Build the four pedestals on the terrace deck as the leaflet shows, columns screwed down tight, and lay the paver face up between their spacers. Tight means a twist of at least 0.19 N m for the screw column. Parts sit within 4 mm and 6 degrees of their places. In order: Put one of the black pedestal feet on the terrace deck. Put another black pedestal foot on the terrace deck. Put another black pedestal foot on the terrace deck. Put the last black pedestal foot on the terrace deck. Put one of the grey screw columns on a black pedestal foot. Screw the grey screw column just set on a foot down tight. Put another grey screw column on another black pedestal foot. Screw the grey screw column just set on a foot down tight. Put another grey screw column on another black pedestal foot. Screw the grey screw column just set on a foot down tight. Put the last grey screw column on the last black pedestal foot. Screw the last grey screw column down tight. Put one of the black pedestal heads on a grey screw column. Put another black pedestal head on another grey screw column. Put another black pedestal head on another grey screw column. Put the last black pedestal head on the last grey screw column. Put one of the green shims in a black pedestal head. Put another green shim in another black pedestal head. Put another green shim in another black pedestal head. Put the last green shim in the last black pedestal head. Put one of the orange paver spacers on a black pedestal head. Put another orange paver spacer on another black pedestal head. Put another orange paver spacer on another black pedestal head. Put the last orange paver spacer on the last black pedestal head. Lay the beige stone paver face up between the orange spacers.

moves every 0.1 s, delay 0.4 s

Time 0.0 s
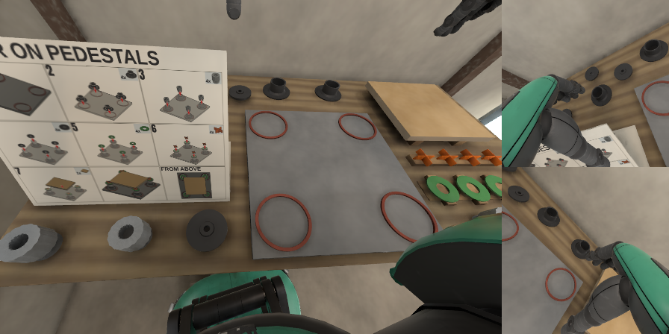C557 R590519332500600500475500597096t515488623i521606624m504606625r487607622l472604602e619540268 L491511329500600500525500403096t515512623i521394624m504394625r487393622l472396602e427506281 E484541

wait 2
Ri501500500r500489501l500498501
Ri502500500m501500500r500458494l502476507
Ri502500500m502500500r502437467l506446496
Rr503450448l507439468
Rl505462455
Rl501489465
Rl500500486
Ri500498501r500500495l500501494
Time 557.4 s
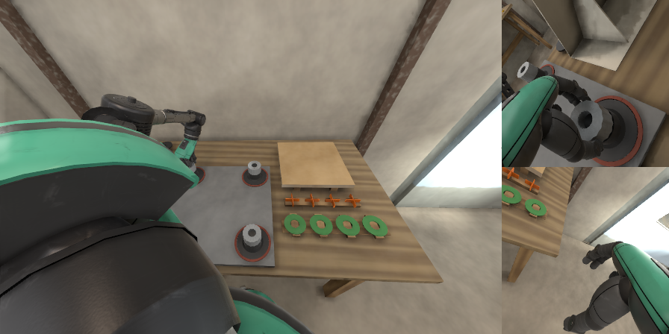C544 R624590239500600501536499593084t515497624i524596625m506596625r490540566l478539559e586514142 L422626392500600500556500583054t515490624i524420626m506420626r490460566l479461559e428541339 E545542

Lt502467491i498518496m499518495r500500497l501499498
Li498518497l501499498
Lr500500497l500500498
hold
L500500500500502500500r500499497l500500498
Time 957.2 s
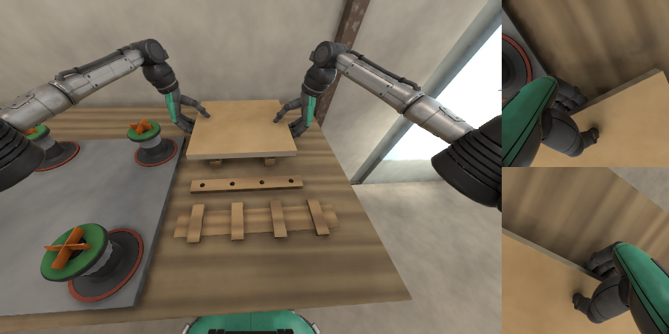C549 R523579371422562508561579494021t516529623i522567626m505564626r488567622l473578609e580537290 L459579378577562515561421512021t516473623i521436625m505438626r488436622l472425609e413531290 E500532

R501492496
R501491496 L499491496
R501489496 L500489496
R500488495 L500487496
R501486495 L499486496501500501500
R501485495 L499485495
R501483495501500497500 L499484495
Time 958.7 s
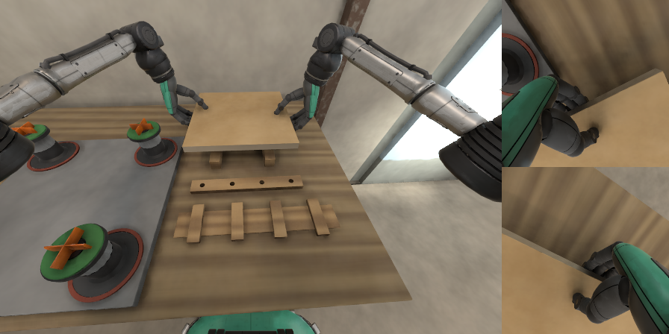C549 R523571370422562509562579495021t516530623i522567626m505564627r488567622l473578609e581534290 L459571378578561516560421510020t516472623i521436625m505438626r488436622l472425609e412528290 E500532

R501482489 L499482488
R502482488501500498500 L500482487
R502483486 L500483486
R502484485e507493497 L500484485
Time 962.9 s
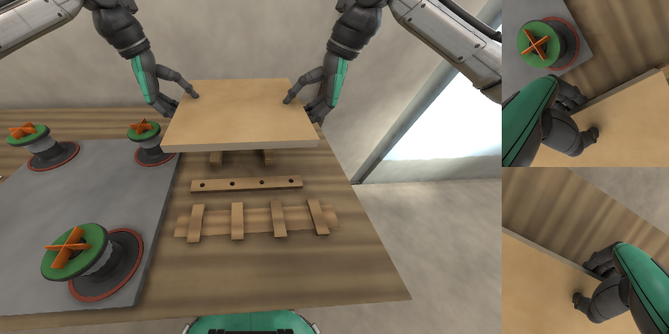C549 R524551350423563510563578496021t516530623i522567626m504564627r488567622l473578609e595530283 L460552357577561516561421509020t516472623i521435626m505438627r488436622l472425609e396522280 E500532

B454528500
B457526500
B465521499
B476515500
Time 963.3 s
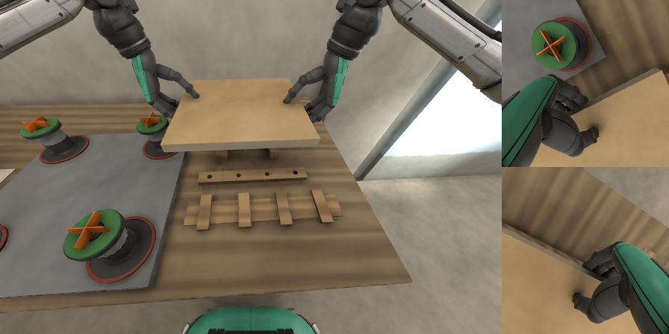C550 R524551350423563510563578496021t517530623i522568626m504564627r488567622l473578609e594529282 L460552357577562516561421509020t516472623i521435626m505438627r488436622l472425609e396522279 E500532

B488508500
B496506500
L501494499 B498512500
B497522500
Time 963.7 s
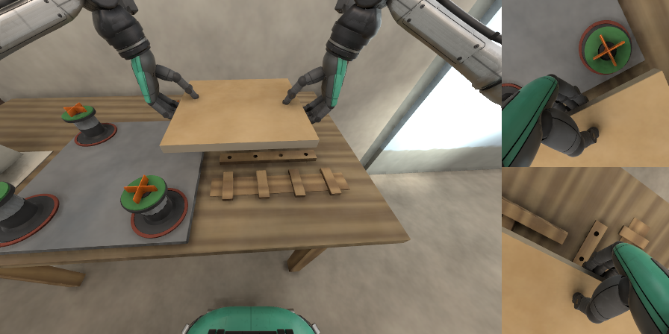C549 R524551350423563510563577497021t516530623i522568626m504564627r488567622l473578609e595530284 L460551358577561517561421509020t516472623i521435626m505438627r488436622l472425609e397523281 E500532

B495531500
L492491494500500502500 B494539500
B493547499
L498493496 B492552499
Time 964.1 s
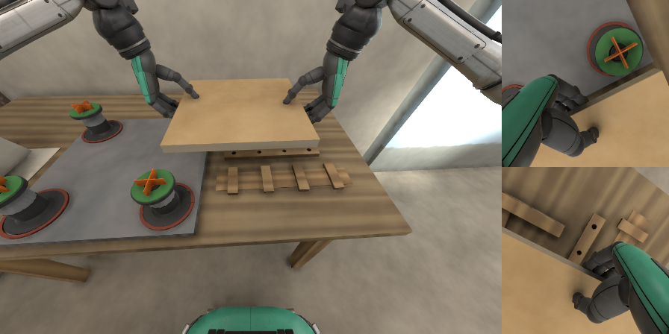C550 R524551350423563510563578496021t516530623i522568626m504564627r488567622l473578609e593529282 L460552357577562516561421509020t516472623i521435626m505438627r488436622l472425609e395522280 E500532

B491556499
B491559500
B491561500
B491560499
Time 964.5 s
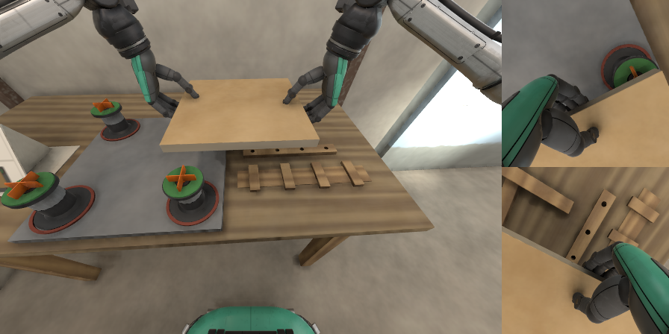C549 R524551350423563510563578496021t517530623i522568626m504564627r488567622l473578609e594530283 L460551358577562516561421509020t516472623i521435626m505438627r488436622l472425609e396522280 E500532

B491558499
B491554500
B492549500
B493542499
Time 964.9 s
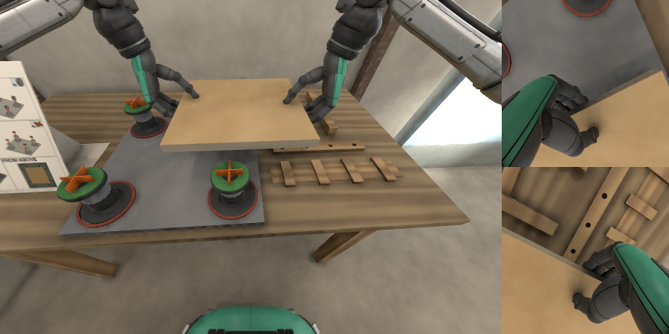C549 R524551350423563510563578496021t517530623i522568626m504564627r488567622l473578609e594530283 L460551357577562516561421509020t516472623i521435626m505438627r488436622l472425609e396522280 E500532

B495534499
B496525500
B498515500
B499506500
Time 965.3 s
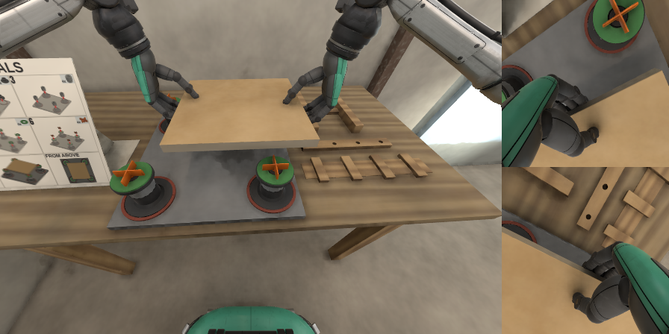C549 R524551350423563510563577496021t517530623i522568626m504564627r488567622l473578609e595530283 L460552357577561516561421509020t516472623i521435626m505438627r488436622l472425609e397522280 E500532

hold
hold
hold
hold
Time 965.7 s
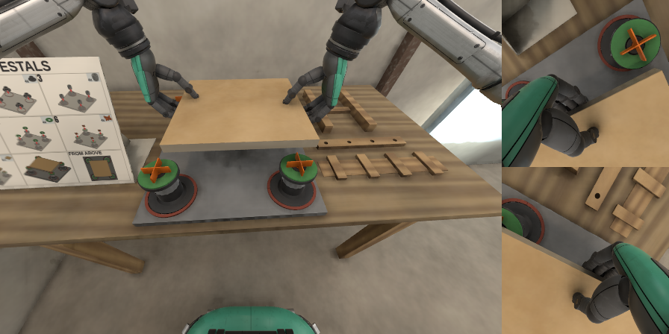C549 R524551350423563510563577496021t517530623i522568626m504564627r488567622l473578609e595530283 L460552357577561516561421509020t516472623i521435626m505438627r488436622l472425609e397522280 E500532

hold
hold
hold
R501493496 L499493496
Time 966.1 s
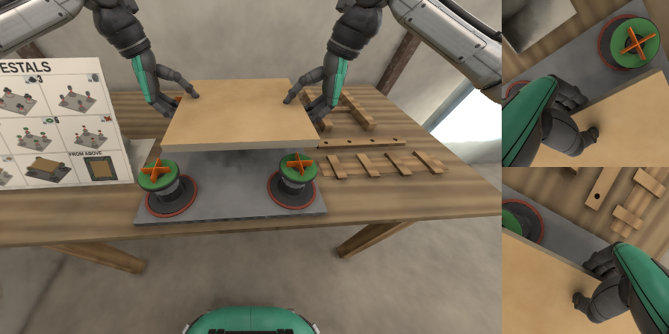C549 R524551350423563510563578496021t516530623i522568626m504564627r488567622l473578609e594530283 L460552357577562516561421509020t516472623i521435626m505438627r488436622l472425609e396522280 E500532

R500494496 L497494496
R498494496 L496494495
R498494496 L495494495
R497494496 L494494495
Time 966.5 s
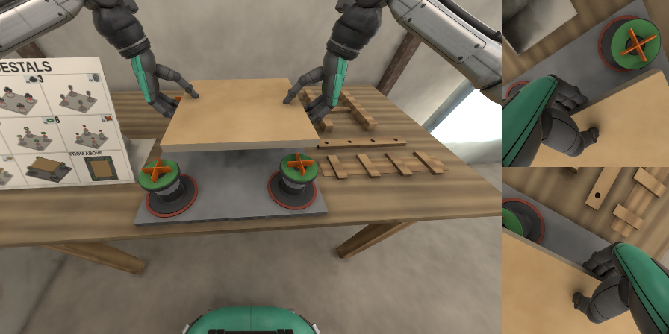C549 R524551350423563510563578496021t517530623i522568626m504564627r488567622l473578609e594530283 L460552357577562516561421509020t516472623i521435626m505438627r488436622l472425609e396522280 E500532

R496495496501500497500 L493494495501500503500
R495496495 L492495495
R494496495501499498500 L491495495
R494496495 L491495495501500502500
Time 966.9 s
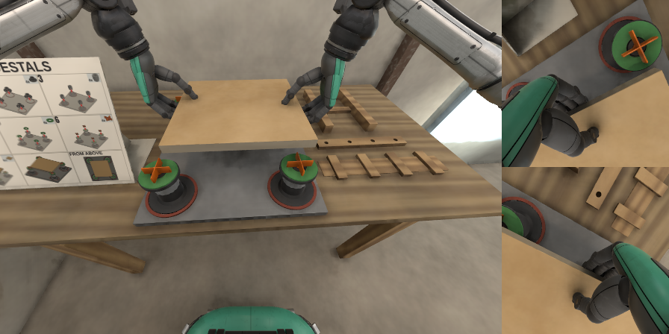C549 R523551350423563510563578496021t516530622i522568626m504564627r488567622l473578609e594530283 L459552357577562516561421509020t516472623i521435626m505438627r488436622l472425609e396523280 E500532

R495496496501500497500 L492495495
R495496496501500497500 L493496495
R496497495 L493497495
R498497495 L495497495
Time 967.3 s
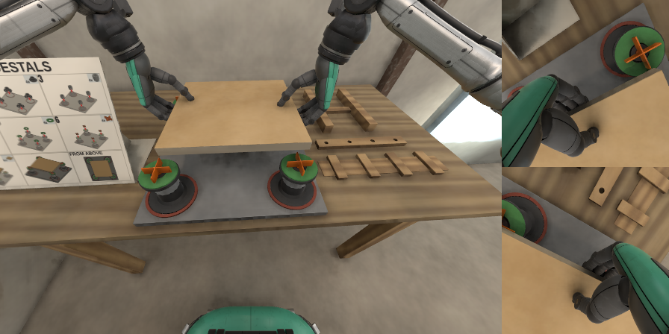C549 R520553350423563510563578497021t516530622i522568626m504564627r488567622l473578609e593530284 L456553357577562517561421509020t516472623i521435626m505438627r488436622l472425609e394523278 E500532

R500498495501500497500 L497497496
R502498496 L498497496
R502497496 L499497496
R502496496 L499496496
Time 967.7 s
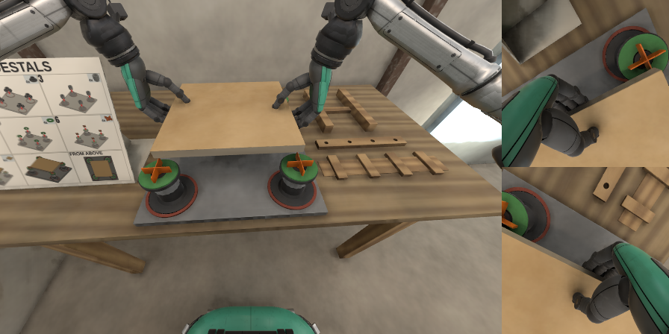C549 R517554350423563511563578498021t516530622i522568626m504564627r488567622l473578609e592531285 L453555357577561518561421508020t516472623i521435626m505438627r488436622l472425609e392524277 E500532

hold
L499493495
hold
hold
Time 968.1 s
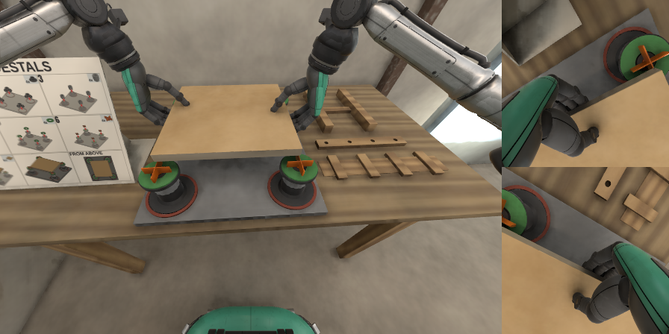C549 R517556350423563511563578499021t517530622i522568626m504564627r488567622l473578609e592532284 L453557357577561518561421508020t516472623i521435626m505438627r488436622l472425609e392525276 E500532

hold
R502493496
hold
hold
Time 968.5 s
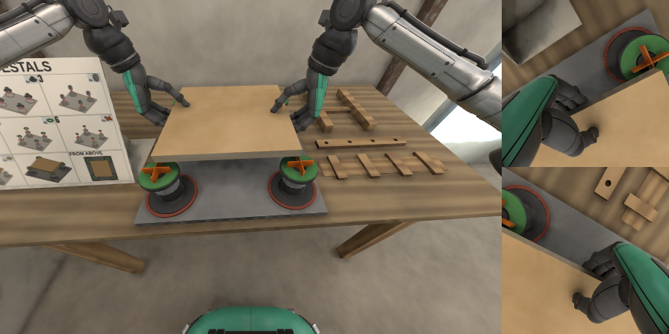C549 R517557350423563511563578499021t516530622i522568626m504564627r488567622l473578609e592532284 L453557357577561518561421508020t516472623i521435626m505438627r488436622l472425609e392525276 E500532

R502493496 L499493496
R502494496 L498494497
R501496496 L498496497
R501497496 L498497496501500502500
R501496496 L498497496
R501494496
hold
R502493496
hold
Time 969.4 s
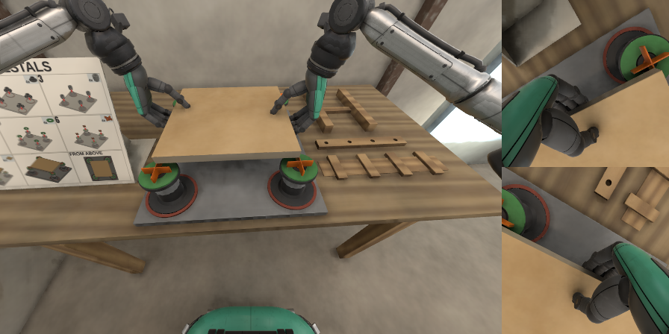C549 R517558350423563511563578498021t517530622i522568626m504564627r488567622l473578609e592533284 L453558357577561518561421507020t516472623i521435626m505438627r488436622l472425609e391526276 E500532

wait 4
R501493496
hold
hold
R502493496 L499494495
R502494496
R502496496 L500496495
R502497496 L500497495
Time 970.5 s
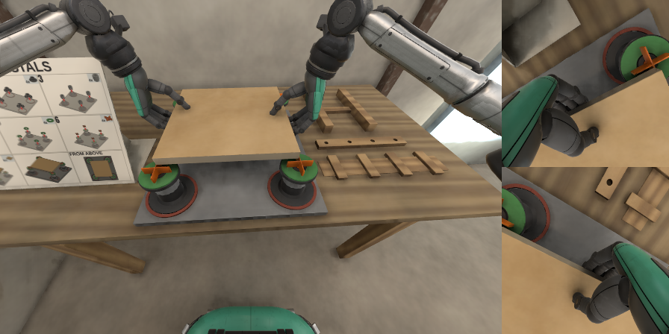C549 R517559350423563511563578499021t516530622i522568626m504564627r488567622l473578609e592533284 L452559357577561518561421507020t516472623i521435626m505438627r488436622l472425609e391526276 E500532

R502498496 L500497495
R501497496 L499496496
R501496495 L499496496
R501495495
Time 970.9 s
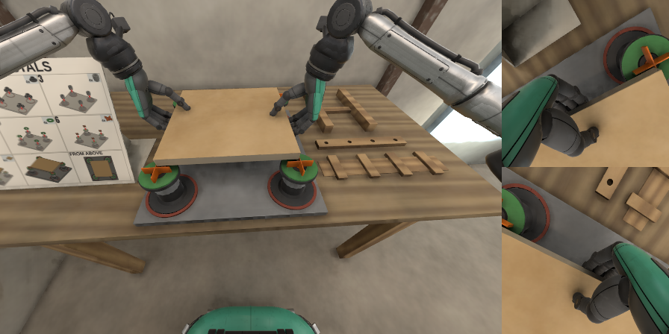C549 R517559350423563511563578499021t516530622i522568626m504564627r488567622l473578609e592533284 L453560357577561518561421507020t516472623i521435626m505438627r488436622l472425609e391526276 E500532

hold
hold
R502494496 L499494496
R502495497 L499495496
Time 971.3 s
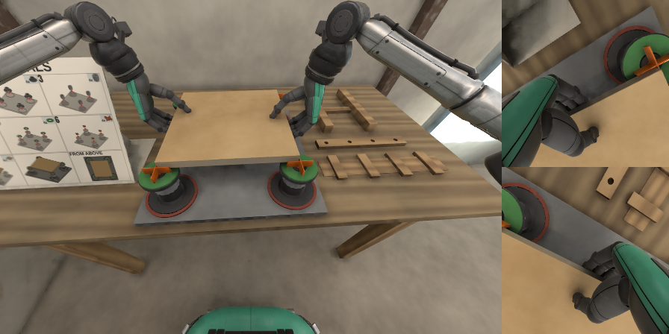C549 R517561350423563511563578499021t516530622i522568626m504564627r488567622l473578609e593534284 L453562357577561518561421507020t516472623i521435626m505438627r488436622l472425609e391527275 E500532

R501497497 L499497496
R501498497 L499497496
R501498496 L500498496
R502497496 L500498496
R502497495 L500497496
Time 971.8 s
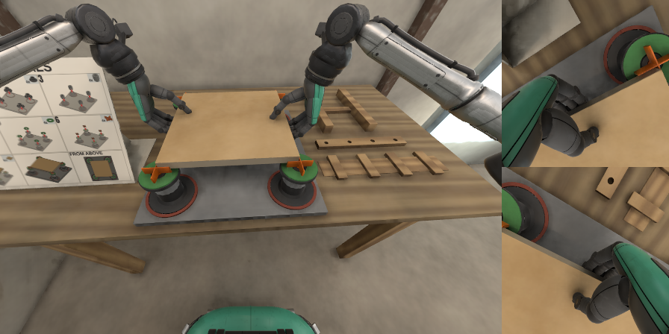C549 R517562350423563511563578499021t516530622i522568626m504564627r488567622l473578609e593535284 L453562357577561518561421507020t516472623i521435626m505438627r488436622l472425609e391527275 E500532

R501496495 L499496496
hold
hold
hold
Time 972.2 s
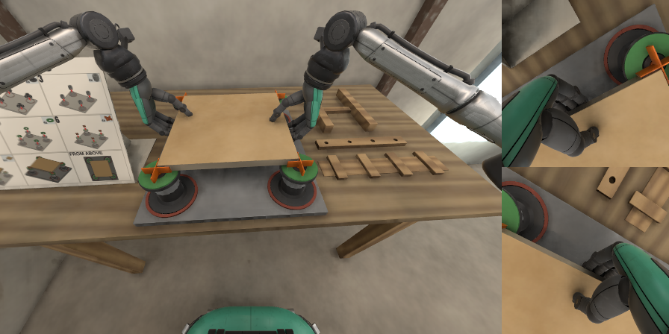C549 R517564350423563511563578499021t516530622i522568626m504564627r488567622l473578609e593536284 L453564357577561519561421507020t516472623i521435626m505438627r488436622l472425609e391528275 E500532

R500500496500500500500t501512497i499489498m500494498r500498499l500499500 L501500497500499500500t501487496i499511497m500505497r500503499
Rt500501500i500499500m500499500r500499500l500501500 Lt500499500i500501500m500500501r500499500l500499500
Rt500499500i500501500m500501500r500501500 Lt500501500i500499500m500499500
Rt499499500i500501500m500502500r500502500l500502500 Lt500501500i500499500m500498500r500498500l500498500
Rt499498500i500500499m500502500r500503500l500503500 Lt500502500i500499500m500498499r500498500l500497500
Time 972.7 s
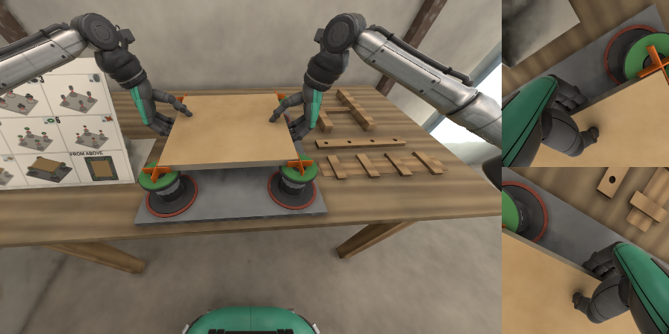C549 R517564350423562511563578499021t517530622i522568626m504564627r488567622l473578609e593536284 L453564357577561519561421507020t517472623i521435626m505438626r488436622l472425609e390528276 E500532

R500500497500500498500t499497500i500500499m500502499r500503500 Lt500503500i500499500m500497500r500497500l500497500
Rt499490500i499505499m500511498r500508500l500508500 Lt499509500i500493499m500489499r500491500l500494500
Rt499484501i499512499m500513498r500511500l500509500 Lt498516501i500486499m500487499r500487499l500488500
Rt499481501i499516499m500514499r500513500l500511498 Lt498519501i500484499m500487499r500486500l500487499
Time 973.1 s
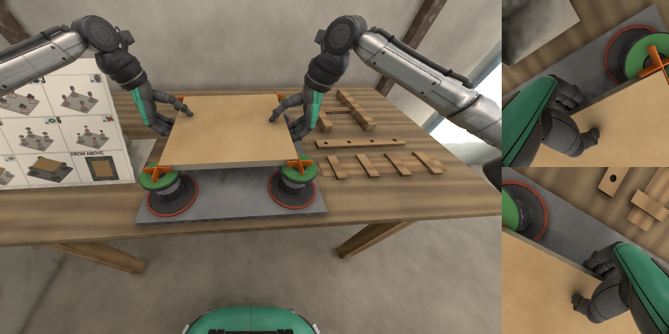C549 R517564351422562512562579500026t517528623i522572626m504566627r488569622l473579609e593536284 L453565358578560519560420507025t517474623i521432626m505436627r488434622l473424609e390529276 E500532

Rt499481501i499516500m500517500r500515500l500511496 Lt499518501i500484500m500484500r500486500l500487496
Rt499489500i500509500r500512500l500509496 Lt500511500i500489500m499485500r500487500l500491496
Rt500495500 Lt500503500l500494498
Rl500501500 Ll500499500
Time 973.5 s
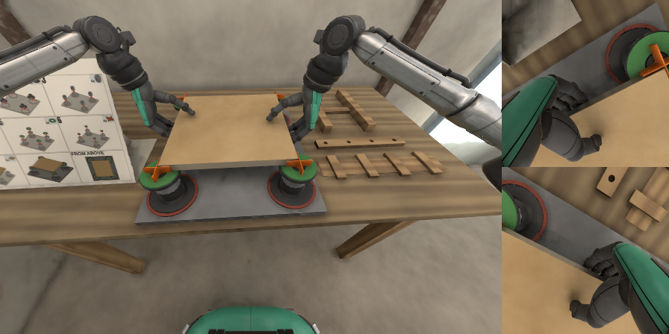C549 R517564350423563512563578500048t516516623i522580625m504578625r488578622l473590609e593536284 L453565357577561519561421507048t515486624i521422625m505424626r488423622l472412610e390529276 E500532

Rl499499501 Ll500502501
Rl499498501 Ll500503502
Rl500497501 Ll500503501
Rl500497501
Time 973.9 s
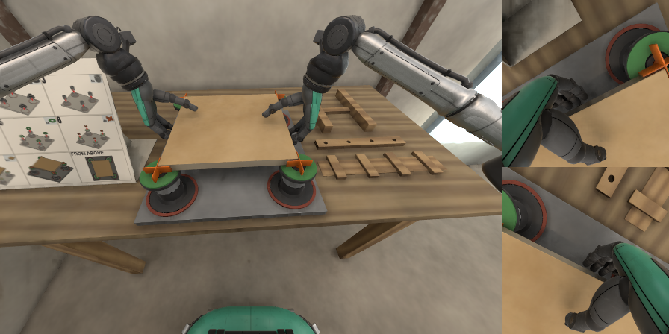C549 R517564350423563512563578500075t515502624i521592625m504592625r488592622l473598605e593536284 L453565357577561519561421507075t515499624i521408625m504408626r488408622l472401605e391529276 E500532

hold
hold
Ll499497499
R500499500 L500499500
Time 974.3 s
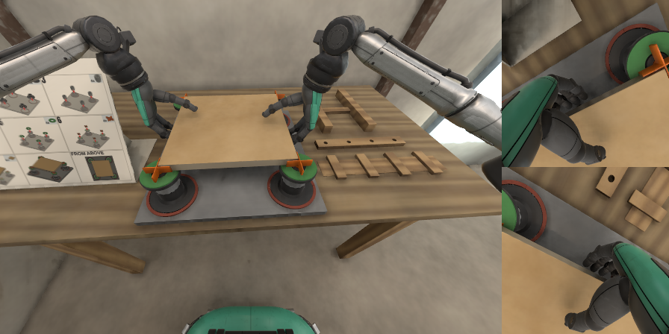C549 R517564350423563512563578499075t515502624i521592625m504592625r488592622l473594607e593536284 L453565357577561519561421507075t515498624i521408625m504408626r488408622l473407608e391529276 E500532

R500500501 L499500501
R500501503 L499501503
hold
L500500501
hold
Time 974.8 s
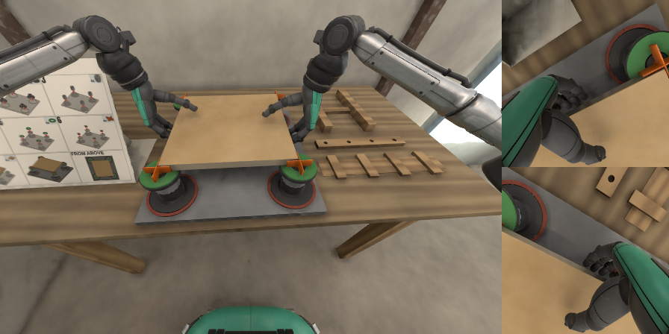C549 R517564350423563512563578499075t515502624i521592625m504592625r488592622l473590609e593536285 L453565357577561519561421507075t515498624i521408625m504408626r488408622l473408608e391529276 E500532

hold
R500499500499500499500t500497500i500503500m500502500r500503500l499506498 L500499499500500501500t500504500i500496500m500496500r500496500l500496498
R501499500t500492500i500508500m500508500r500508500l499509496 L499498500499500502500t500510500i500491500m500491500r500491500l499493497
R503499500498500497500t500487499i499510500m500513500r500512500l499512494 L497497500498500503500t500513499i500490500m500487500r500487500l499490495
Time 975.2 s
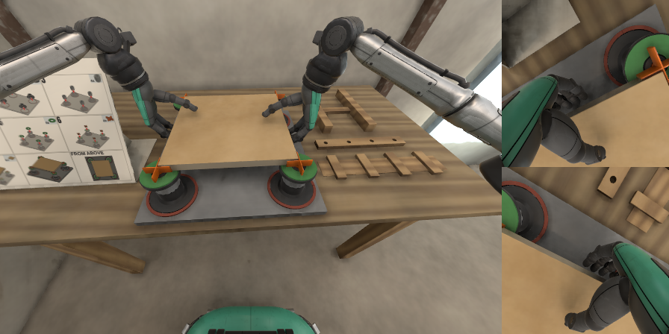C549 R517565351423563512563578500075t515502624i521592625m504592625r488592622l473590609e592536285 L452565358577561519561421507075t515498624i521408625m504408626r488408622l473407608e391529277 E500532

R506498501498500496500i499508500m500511500l499510495 L496497500497500504500r500490500
R507497501497500495500t500494499r500507499l499508496 L494496500497500506500i500495499l500494497
R507495501496500494500i500503499 L493495500496500507500
R506491500497500493500 L495491499496500507500r500499500
R505486500498500494500 L496486499497500507500
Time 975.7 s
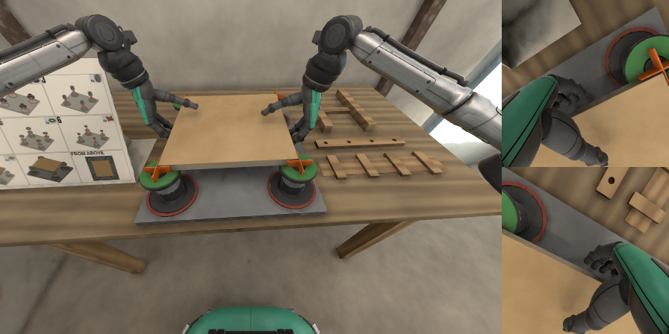C549 R517565351424565510565576498091t515494624i521600625m504600626r488600622l473596606e592536285 L452565358575563518563423509094t515508624i521399625m504399626r487399622l472402605e392528278 E500532

R503479499499500495500e494484504 L497479499498500506500e508485505
R501475499499500496500 L498474499498500505500
R500473499500501496500e493479503 L500472497499500504500
R499473499500502496500e493475502 L502473494499499503500
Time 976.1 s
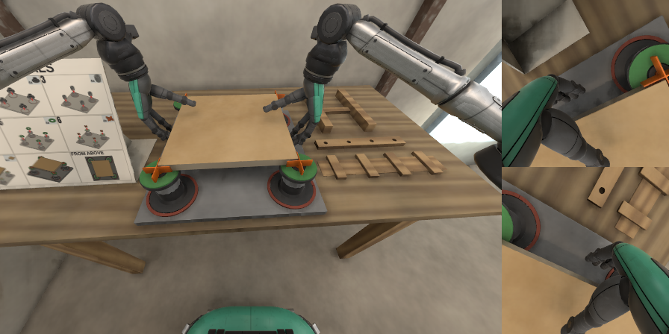C549 R520563351430571507571570495096t515488623i521603625m504606625r487607621l472604602e589533287 L449563358569571515570429513096t515512623i521395624m504394626r487393622l472396602e395526280 E500532

R498472499500503496500e492473502 L503474490499497503500
R496473499499504497500e490474501 L504476487500496503500
R495474499499504497500e489474501 L505477486500496503500
R495472498500505497500e489472499 L506475485499496503500e501480496
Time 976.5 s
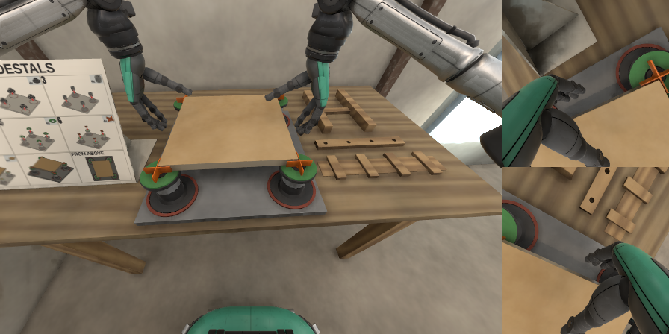C549 R521554351435576506575565493096t515488623i521602625m504606625r487607621l472604602e586526289 L448554358564576513575435514096t515512623i521395624m504394626r487393622l472396602e398520282 E500532

R496476494500505497500e493477497 L505478484498496503500e500477494
R498474490500504498500e498476493 L504475483500496502500e498476490
R502481484500504499500e505481491 L501481480499496501500e495483490
R504480481500504500500e510481488 L500479479500496500500e493482487
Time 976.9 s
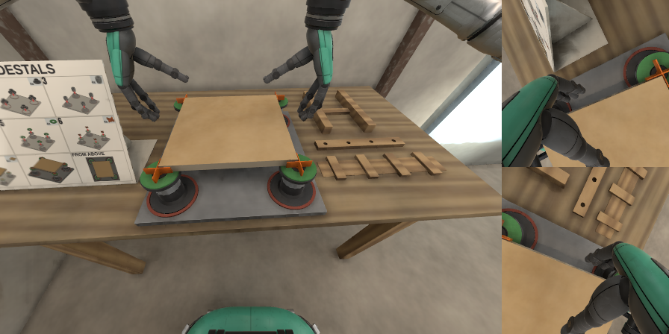C549 R520542351439579509578561489096t515488623i521602625m504606625r487607621l472604602e582514289 L449543353559579516577438518096t515512623i521395624m504394626r487393622l472396602e398515281 E500532

R505483479500504500500 L499481477500496500500
R504485478500504500500 L498484477500496500500
R504487480499504500500 L497486479499496500500
R504482481499504500500e509473480 L498481480499496500500e495478480
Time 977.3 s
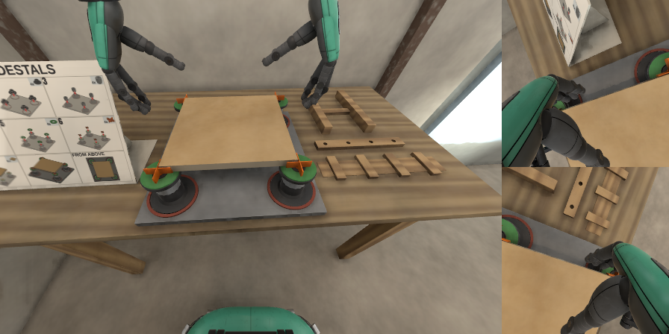C549 R519534348443581513579559483096t515488623i521602625m504606625r487607621l472604602e581507287 L451536346556581518577441524096t515512623i521395624m504394626r487393622l472396602e397508279 E500532

R504482480500504500500e507467476 L499480478500496500500e497473477
R505481479500504500500e505477479 L498479476500495500500e497482479
R503481481500503500500e504483484 L499480478500496500500
R502483483500503500500e504482485 L499483481500497500500
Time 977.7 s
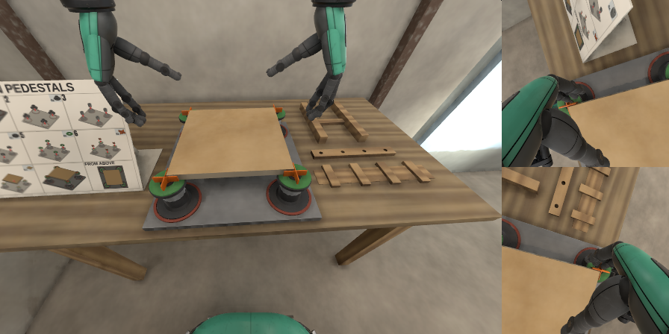C547 R521533342444581517578559478096t515488623i521602625m504606625r487607621l472604602e586508287 L450534340554581522576441529096t515512623i521395624m504394626r487393622l472396602e393510277 E500532

R502488485500503500500 L499488484499497500500
R502490488 L500490487499498500500
R502492492499501500500 L500491491500498500500
R502494494499501500500 L500493493
